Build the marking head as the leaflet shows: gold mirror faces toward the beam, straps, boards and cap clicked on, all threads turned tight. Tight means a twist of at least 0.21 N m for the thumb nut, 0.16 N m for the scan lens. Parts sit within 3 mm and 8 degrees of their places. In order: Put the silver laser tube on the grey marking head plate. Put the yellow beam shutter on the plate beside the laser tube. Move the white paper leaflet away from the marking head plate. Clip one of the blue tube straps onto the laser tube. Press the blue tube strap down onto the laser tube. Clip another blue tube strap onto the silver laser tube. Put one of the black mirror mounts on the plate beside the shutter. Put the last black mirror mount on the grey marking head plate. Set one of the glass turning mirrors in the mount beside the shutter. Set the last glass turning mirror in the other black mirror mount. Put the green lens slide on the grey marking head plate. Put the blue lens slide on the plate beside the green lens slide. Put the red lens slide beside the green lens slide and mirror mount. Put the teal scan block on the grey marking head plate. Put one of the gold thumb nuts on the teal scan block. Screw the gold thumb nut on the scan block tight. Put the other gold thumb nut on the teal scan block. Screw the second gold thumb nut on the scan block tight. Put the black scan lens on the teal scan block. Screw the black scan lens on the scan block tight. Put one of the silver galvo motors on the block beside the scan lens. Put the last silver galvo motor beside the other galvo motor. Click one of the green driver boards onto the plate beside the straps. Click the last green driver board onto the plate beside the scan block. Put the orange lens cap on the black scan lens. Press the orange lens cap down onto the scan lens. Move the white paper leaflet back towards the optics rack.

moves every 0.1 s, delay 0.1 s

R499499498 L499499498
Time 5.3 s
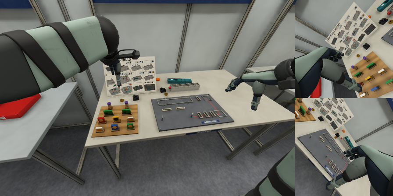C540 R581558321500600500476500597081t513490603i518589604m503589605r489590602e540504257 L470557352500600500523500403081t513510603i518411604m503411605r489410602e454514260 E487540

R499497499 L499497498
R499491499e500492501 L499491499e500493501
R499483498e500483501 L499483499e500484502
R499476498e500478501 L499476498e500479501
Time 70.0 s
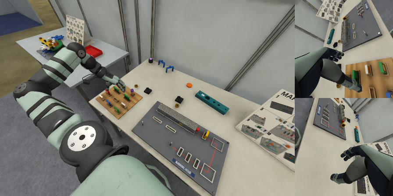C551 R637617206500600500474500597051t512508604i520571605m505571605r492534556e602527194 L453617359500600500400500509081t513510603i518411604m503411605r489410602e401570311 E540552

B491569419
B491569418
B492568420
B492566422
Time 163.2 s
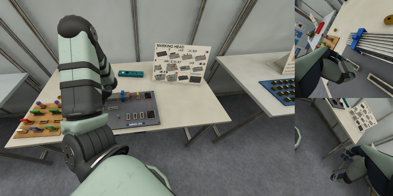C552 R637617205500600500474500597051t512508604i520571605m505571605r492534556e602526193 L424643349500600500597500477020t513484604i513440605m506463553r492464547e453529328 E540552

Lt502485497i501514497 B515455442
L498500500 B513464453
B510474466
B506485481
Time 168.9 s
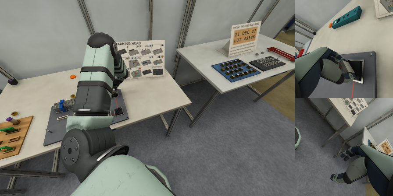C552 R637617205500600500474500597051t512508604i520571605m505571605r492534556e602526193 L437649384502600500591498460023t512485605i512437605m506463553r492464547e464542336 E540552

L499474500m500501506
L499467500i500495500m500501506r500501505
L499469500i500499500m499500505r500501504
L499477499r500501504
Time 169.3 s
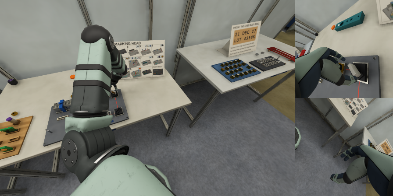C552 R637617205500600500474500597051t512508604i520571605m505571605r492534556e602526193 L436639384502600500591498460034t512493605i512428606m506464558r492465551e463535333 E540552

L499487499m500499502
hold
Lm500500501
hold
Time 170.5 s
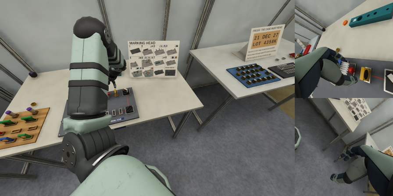C552 R636617205500600500474500597051t512508604i520571605m505571605r492534556e601526193 L436633384502600500592499460035t512493605i512428606m505464562r492466555e461531330 E540552

B468525572
B466526577
B464527579
B463528580
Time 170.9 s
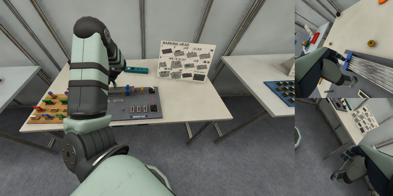C552 R637617205500600500474500597051t512508604i520571605m505571605r492534556e602526193 L436633384502600500592498460035t512493605i512428606m505464562r492466555e462531330 E540552

B464528579
B466526577
B468525573
B470523567
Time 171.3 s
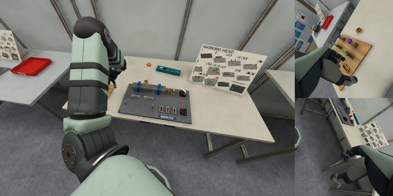C552 R637616205500600500474500597051t512508604i520571605m505571605r492534556e603526193 L437633384502600500591498460035t512493605i512428606m505464562r492466555e463531329 E540552

B473521559
B477518551
B482514541
B487510530
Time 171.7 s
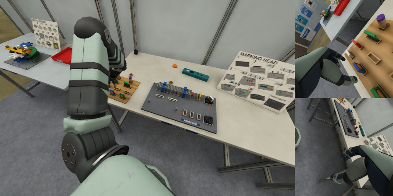C552 R637616205500600500474500597051t512508604i520571605m505571605r492534556e603526193 L437633384502600500591498460035t512493605i512428606m505464562r492466555e463531330 E540552

B493507518
hold
hold
hold
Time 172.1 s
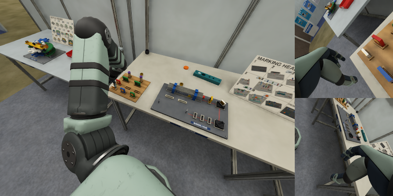C552 R637617206500600500474500597051t512508604i520571605m505571605r492534556e603527194 L437633385502600500591498460035t512493605i512428606m505464562r492466555e464531330 E540552

hold
hold
hold
hold
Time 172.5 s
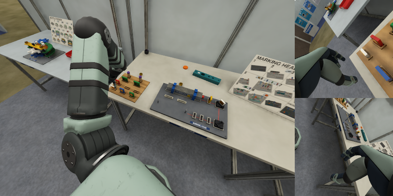C552 R637617205500600500474500597051t512508604i520571605m505571605r492534556e602526193 L436633384502600500591498460035t512493605i512428606m505464562r492466555e462531330 E540552

hold
hold
hold
L499500500
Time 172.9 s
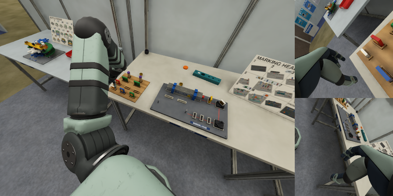C552 R637617205500600500474500597051t512508604i520571605m505571605r492534556e602526193 L437633384502600500592498460035t512493605i512428606m505464562r492466555e462531330 E540552

L497502507500501500500
L495506516500502500500
L492510525500503501500
L490513530500504501500
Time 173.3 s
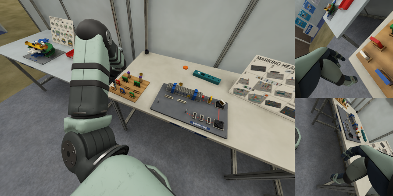C551 R637617205500600500474500597051t512508604i520571605m505571605r492534556e602526194 L436634388502600500591499458035t512493605i512428606m505464562r492466555e462533332 E540552

L490516529500504501500
L491517525500503501500
L494516514501502500500
L498514504
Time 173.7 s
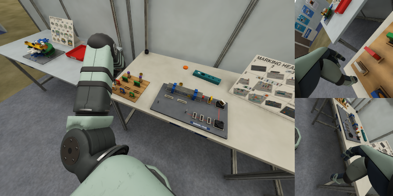C552 R637617205500600500474500597051t512508604i520571605m505571605r492534556e602526193 L432641400500600499589500454035t512493605i512428606m505464562r492466555e463544337 E540552

L500508500
hold
hold
hold
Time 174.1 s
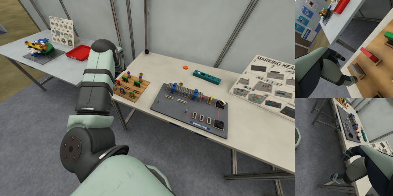C552 R637617205500600500474500597051t512508604i520571605m505571605r492534556e602526193 L432645402500600500588500453035t512493605i512428606m505464562r492466555e463548339 E540552

hold
hold
L499499498
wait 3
L499509500
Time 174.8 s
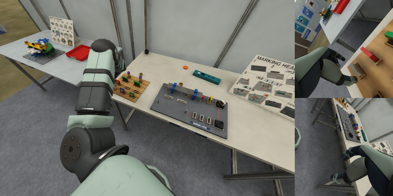C552 R637617205500600500474500597051t512508604i520571605m505571605r492534556e602526193 L432645401500600500588500453035t512493605i512428606m505464562r492466555e463548339 E540552

L498519500
L499523499
L501521499500500500500
L500512499
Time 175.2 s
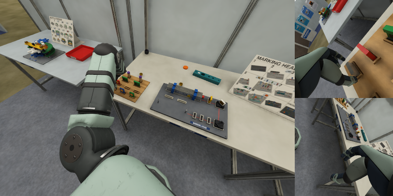C552 R637617205500600500474500597051t512508604i520571605m505571605r492534556e602526193 L431651401500600500588500453035t512493605i512428606m505464562r492466555e463553340 E540552

L500504498
hold
hold
Lt500499500i500501500
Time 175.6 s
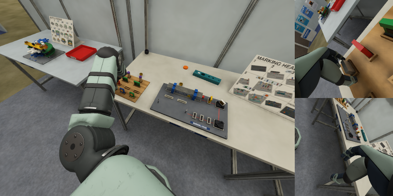C552 R637617205500600500474500597051t512508604i520571605m505571605r492534556e602526193 L432654401500600500588500453035t512493605i512428606m505464562r492466555e463555341 E540552

Lt500495500i500504500
hold
Lt500496500i500504500
Lt500496500i500505500
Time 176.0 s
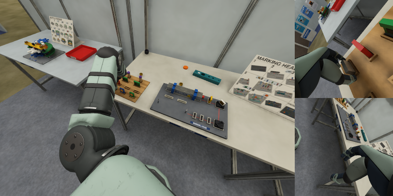C552 R637617205500600500474500597051t512508604i520571605m505571605r492534556e602526193 L432654401500600500588500453029t512490605i512431606m505464562r492466555e463555341 E540552

Lt500496500i500505500
Lt500496500i500505500
Lt500496500i500506500
Lt500496500i500506500
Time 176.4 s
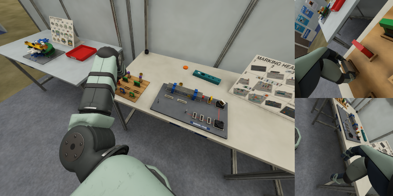C552 R637617205500600500474500597051t512508604i520571605m505571605r492534556e602526193 L432654401500600500588500453022t513485605i513437606m505464562r492466555e463555341 E540552

Lt500496500i500501500
Lt500497499i500505499
Lt500491498i501511497m500500498r500500498
Lt501486497i502516496m500500497
Lr500500497
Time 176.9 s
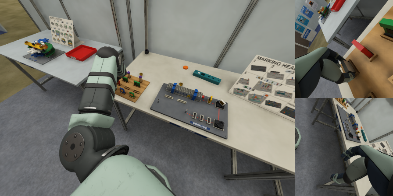C552 R637617205500600500474500597051t512508604i520571605m505571605r492534556e602526193 L432654401500600500588500453020t512484604i512439605m505464562r492466555e463555341 E540552

Lt501486497i502515496m500500497
Lr500500498
L499498499m500500497r500500498
L499493500
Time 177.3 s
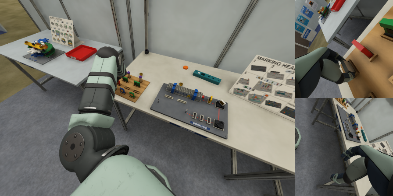C552 R637617205500600500474500597051t512508604i520571605m505571605r492534556e602526193 L432654401500600500588500453019t513483604i512440605m505463558r492466552e463555341 E540552

L499486500i502515497m500500497r500500498
L499481500
L500480499t501485497m500500498r500500498
L500486499
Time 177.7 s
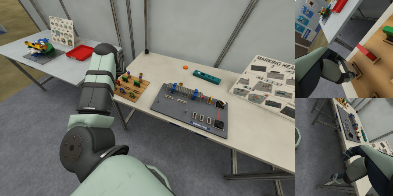C552 R637617205500600500474500597051t512508604i520571605m505571605r492534556e602526193 L431649401500600500588500453019t513483604i513440605m505463554r492466549e463552340 E540552

hold
Lm500499499r500499499
hold
L499498499
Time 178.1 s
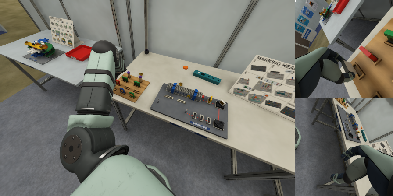C552 R637617205500600500474500597051t512508604i520571605m505571605r492534556e602526193 L432646401500600500588500453019t513483604i513440606m505463553r492466548e463549339 E540552

L502489498500501500500
L507479495500503500500r499499499
L522474488500509500500
L538476481500514500500
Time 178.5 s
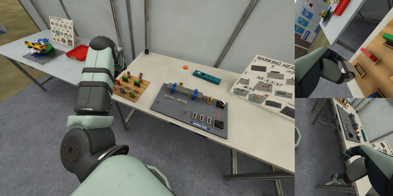C552 R637617205500600500474500597051t512508604i520571605m505571605r492534556e602526193 L434641400500600500587500450020t513483604i513440606m505462553r491465547e463545337 E540552

L551484476500518500500
L556492474500520500500
L556497474500520500500
L556498474499521500500
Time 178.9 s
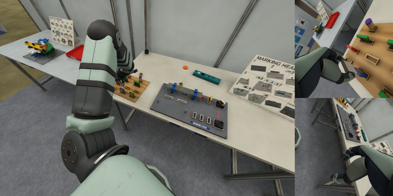C552 R637617205500600500474500597051t512508604i520571605m505571605r492534556e602526194 L456635391500600500570500429020t513483604i513440606m505462553r491464547e470533331 E540552

L556499475499521499500
L558499475500521499500
L559498474500522499500
L558497473500522500500
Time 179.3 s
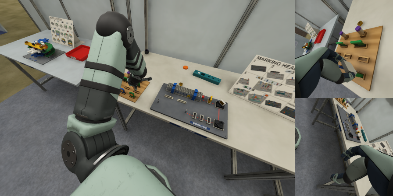C552 R637617205500600500474500597051t512508604i520571605m505571605r492534556e602526193 L480635380500600500545500411020t513483604i513440606m505462553r491464547e480527325 E540552

L557497473499521500500
L559498474499521499500
L559501475500521499500
L558503475500522500500
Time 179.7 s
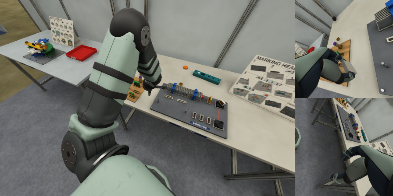C551 R637617205500600500474500597051t512508604i520571605m505571605r492534556e602526194 L506634369500600500515500401020t513483604i513440606m505462553r491464547e490524318 E540552

L558502475499522500500
L559500476499521499500
L558499475500521499500
L556500475500522499500
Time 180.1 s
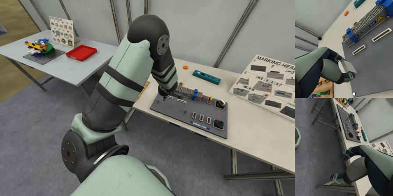C551 R637617205500600500474500597051t512508604i520571605m505571605r492534556e601526194 L531635359500600499483499401020t513483604i513440606m505462553r491464547e500525311 E540552

L557500474500522499500
L558498474500521499500
L559498474500521500500
L558500475499522500500e516515496
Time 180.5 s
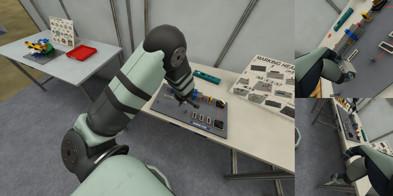C551 R637617205500600500474500597051t512508604i520571605m505571605r492534556e601526194 L556634348500600499453499412020t513483604i513440606m505462553r491464547e509528306 E540552

L557499476499522499500e513517501
L556498476500521499500e512519504
L557498474500521499500e515523502
L556499472500521499500e516527502
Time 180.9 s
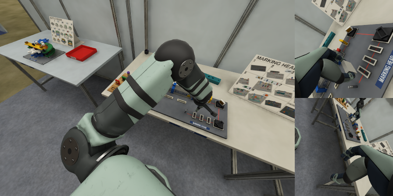C551 R636617206500600500474500597051t512508604i520571605m505571605r492534556e601526194 L581634337500600499428499431020t513483604i513440606m505462553r491464547e515534305 E540552

L553500473500519500500e518530499
L549502476500518500500e519534498
L543508480500517499500e518539498
L536514484500514499500e516543496
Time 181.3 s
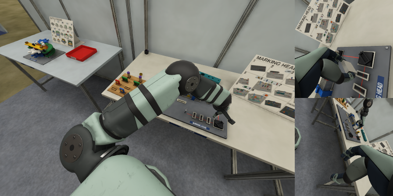C551 R636617206500600500474500597051t512508604i520571605m505571605r492534556e601526194 L604635326499600499411498454020t513483604i513440606m505462553r491464547e522546304 E540552

L523518489500509499500
L511518494500505499500
L503511498
hold
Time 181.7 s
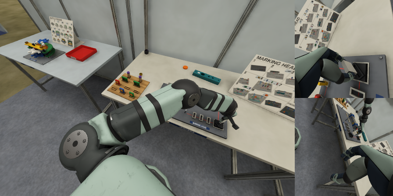C551 R636617205500600500474500597051t512508604i520571605m505571605r492534556e601526194 L613643322499600498406498465020t513483604i513440606m505462553r491464547e527560303 E540552

hold
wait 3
L497499501
hold
hold
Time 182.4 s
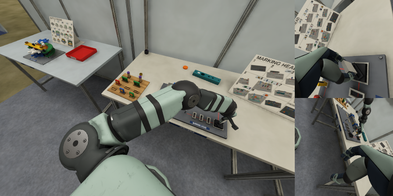C551 R636617206500600500474500597051t512508604i520571605m505571605r492534556e601526194 L613643323499600499406499465020t513483604i513440606m505462553r491464547e527562303 E540552

hold
L496500499
L495501498
L496501499
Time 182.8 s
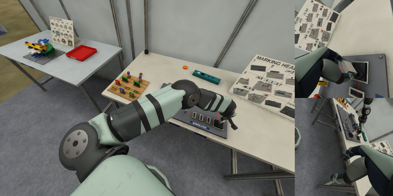C551 R636617206500600500474500597051t512508604i520571605m505571605r492534556e601526194 L613643323499600499406499465020t513483604i513440606m505462553r491464547e527561303 E540552

hold
L498502500
L497505500
L497507500
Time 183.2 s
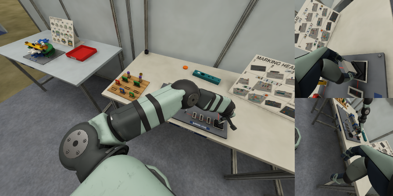C551 R636617206500600500474500597051t512508604i520571605m505571605r492534556e601526194 L612645323499600499406499465020t513483604i513440606m505462553r491464547e527561303 E540552

L498507500
L498508500
L498508499
L497506499
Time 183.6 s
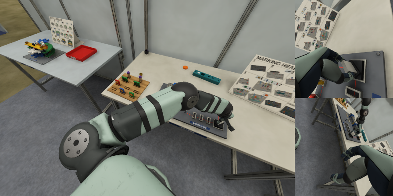C551 R636617206500600500474500597051t512508604i520571605m505571605r492534556e601526194 L612648323499600499406499465019t512483604i513440606m505462553r491464547e527564303 E540552

hold
hold
Lt501493499i501508499
Lt500501500i500501500
Li500499500
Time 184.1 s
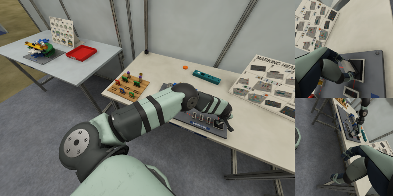C551 R636617206500600500474500597051t512508604i520571605m505571605r492534556e601526194 L612649323500600499406499465020t513483604i513440606m505462553r491464547e527565303 E540552

Lt500501500
Lt500501500
L498498500i500499500
L499491500t500505500i500496500
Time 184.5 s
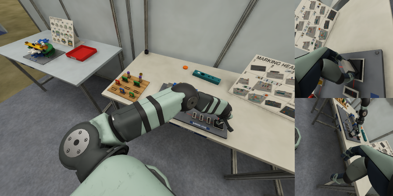C551 R636617206500600500474500597051t512508604i520571605m505571605r492534556e601526194 L612649323499600499406499465022t513485604i512437606m505462553r491464547e527565303 E540552

L497483501500499499500t500508500i500491499m500501504r500501504
L489473504500496499500t500508500i500491499m500500505r501502505
L479469508500491500500t500504500i500495500m500500506r501502506
L467476513500485500500m500500505r500500505
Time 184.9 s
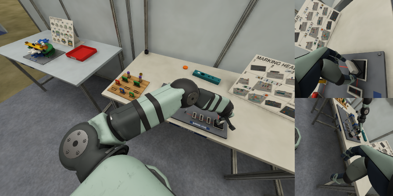C551 R636617206500600500474500597051t512508604i520571605m505571605r492534556e601526194 L610643323500600499407499463033t512491604i512429605m505463556r491466550e526559304 E540552

L458488516500482500500m500501504
L453495518500480500500m500500503r500500502
L452498520500478500500
L448499521500476501500
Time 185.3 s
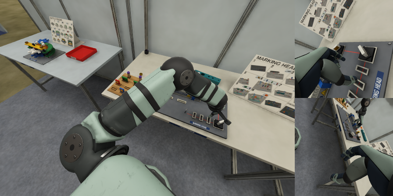C551 R636617206500600500474500597051t512508604i520571605m505571605r492534556e601526194 L595637330501600499419500441035t512493604i512428606m505464562r491466555e518545309 E540552

L444499522500474501500
L441499523500473500500
L439500524500472500500
L439500524500472501500
